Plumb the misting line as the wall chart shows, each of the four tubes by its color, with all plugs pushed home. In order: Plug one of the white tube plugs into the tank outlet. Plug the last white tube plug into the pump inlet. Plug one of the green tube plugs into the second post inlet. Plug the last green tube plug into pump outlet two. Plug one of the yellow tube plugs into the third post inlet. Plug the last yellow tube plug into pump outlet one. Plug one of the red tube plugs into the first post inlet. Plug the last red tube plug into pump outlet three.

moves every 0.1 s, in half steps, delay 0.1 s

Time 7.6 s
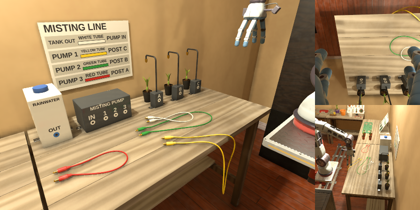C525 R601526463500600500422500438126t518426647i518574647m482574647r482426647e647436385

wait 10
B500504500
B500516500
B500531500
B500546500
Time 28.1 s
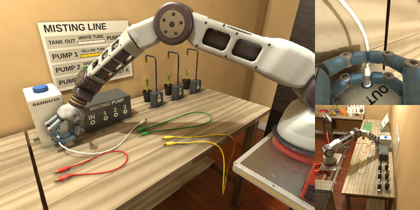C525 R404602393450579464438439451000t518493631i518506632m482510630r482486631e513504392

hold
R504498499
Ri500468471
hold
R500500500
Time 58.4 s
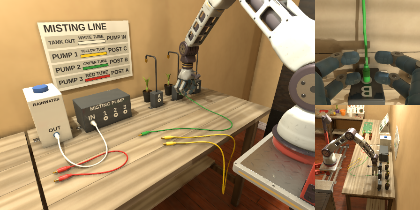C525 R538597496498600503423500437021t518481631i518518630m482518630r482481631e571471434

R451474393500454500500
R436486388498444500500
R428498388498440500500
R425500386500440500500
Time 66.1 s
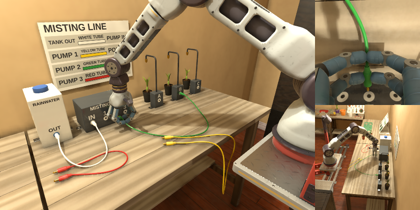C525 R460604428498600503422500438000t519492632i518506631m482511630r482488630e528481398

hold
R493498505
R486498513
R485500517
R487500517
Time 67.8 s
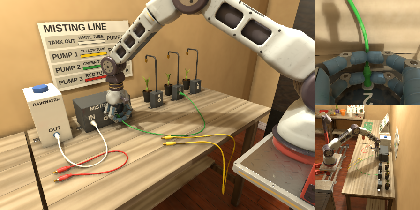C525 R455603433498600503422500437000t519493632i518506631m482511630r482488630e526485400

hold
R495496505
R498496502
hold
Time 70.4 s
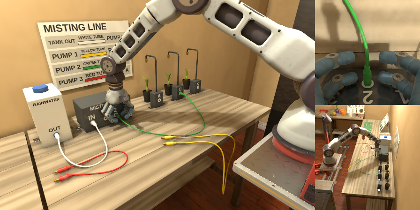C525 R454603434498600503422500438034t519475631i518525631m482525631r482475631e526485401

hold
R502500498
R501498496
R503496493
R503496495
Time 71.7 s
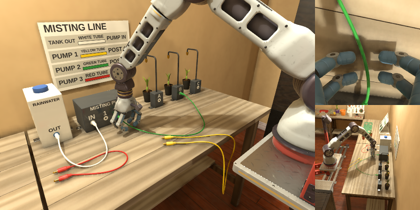C525 R467608423497600502439500420032t519476631i518524631m482524631r482476631e529479396

R563512478500462500500
R564510484500464500500
R566508492500466498500
R566506504500468498500
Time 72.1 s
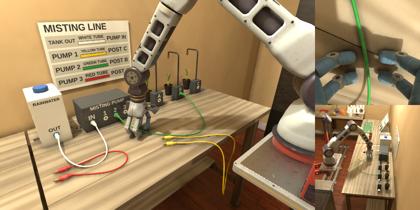C525 R479611418496600502463500407032t519476631i518524631m482524631r482476631e533473395

R566504516500470500500
R563502523500474500500
R562502527500478498500
R561502529500480498500
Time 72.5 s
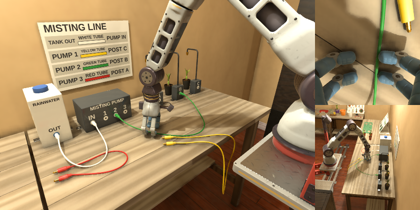C525 R493612421496600501482500402032t519476631i518524631m482524631r482476631e539469398

R562502527500480500500
R564502525500482500500
R561500521500484500500
R550500515500488500500
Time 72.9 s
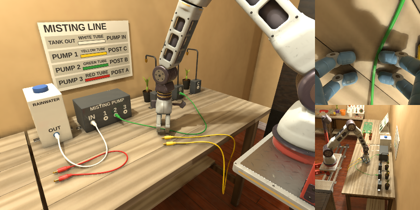C525 R506612427496600500496500400032t519476631i518524630m482524631r482476631e545466403

R536500507500490498500
R519500504
hold
hold
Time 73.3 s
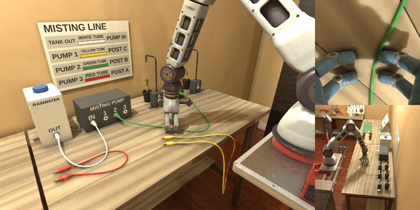C525 R512612428497600500501500400032t519476631i518524630m482524631r482476631e548464405

hold
R500482498t500503500i500497500m500497500r500503500
R501462494t500505500i500495500m500495500r500505500
R501448473494494501500m500495500r500505500
R504450448486486501500t500501499i500497499m500497499r500503499
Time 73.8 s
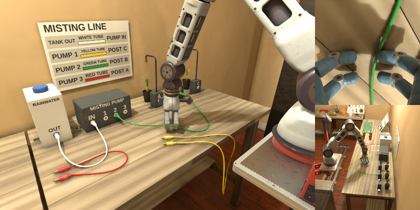C525 R512608428497600500501500400027t519478631i518522631m482522631r482478631e550462403

R509466427481482497500t500507496i500488494m500488494r500512494
R511488419481482497500t500501500i500499500m500499500r500501500
R509500431485488499500t500502499i500495499m500495499r500505499
R507500452t500498502i500505503m500505503r500495503
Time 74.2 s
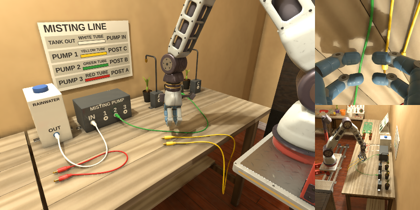C525 R513601415498599489512489401014t519484629i518513627m482513628r482487628e554456397

R503500475498498498500
hold
Rt500499500
hold
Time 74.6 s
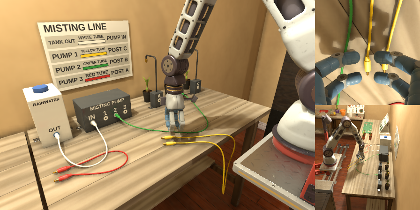C525 R514601408499599486515486402020t519482631i518518630m482518630r482482630e554456394

R500502500
R500512500
R498524498
R497536496
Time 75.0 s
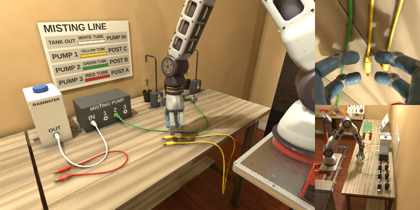C525 R514603408499599486515486402021t519482630i518518630m482518630r482482630e553456395

R497542494
R497538494
R497526496
R500512498
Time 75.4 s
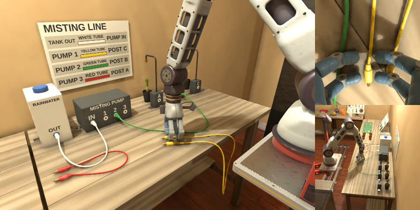C525 R514610407499599486515486402021t519481630i518518630m482518630r482482630e548461397

R500504498
hold
hold
R500502500t500503500i500499500m500498500r500502500
R500504500t500506500i500495500m500495500r500505500
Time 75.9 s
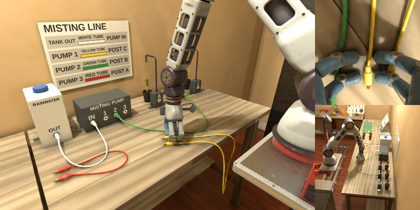C525 R513611407499599486515486402021t519481630i518518630m482518630r482482630e546462398

hold
R502504500t500505500i500495500m500495500r500505500
R502504500498498500500t500504500i500495500m500495500r500505500
Ri500495500m500495500r500505500
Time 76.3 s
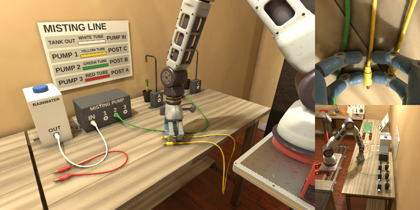C525 R513611407499599487515487402011t519486631i518513630m482513631r482487631e546462398

Rt500504500i500495500m500501500r500499500
Rt500504500i500495500r500499500
Rt500504500i500495500
Rt500505500i500495500
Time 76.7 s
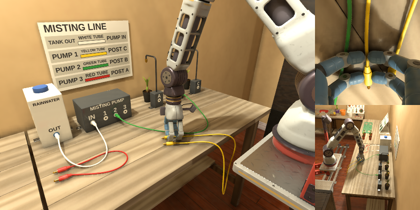C525 R514611407499599486516486402003t519489631i518508631m482513631r482487631e546462398

Ri500495500
Rt500500499i500494499
Rt500504497i500493496m500494498r500506497
Rt500513490i500482486m500482489r500518488
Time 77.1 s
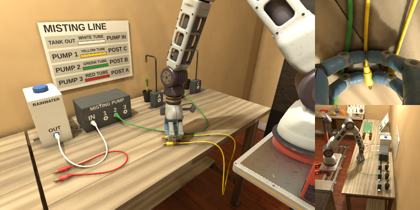C525 R514611407499599486516486402000t519490632i518505632m482514631r482487631e546462398

Rt500520484i500474476m500473480r500527479
Rt500522482i500471472m500471476r500530475
Ri500471473m500472477r500530476
hold
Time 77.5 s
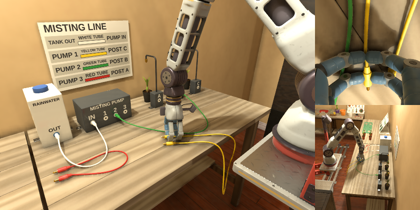C525 R514612407499599486516486402000t519491631i518505630m482511630r482488630e546462398

R500500498
R500498498
R502486500500502500500
R502468502t500522482m500472477
R509440513500508502500
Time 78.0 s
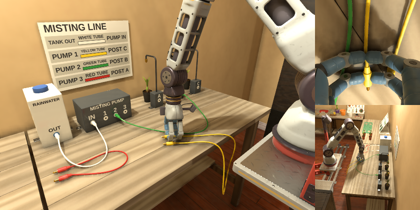C525 R514611407499599486515486402000t519491631i518505630m482511630r482488630e547462397

R520418531502516502500
R540420560502524500500
R557448587504528499500
R569476607504530499500
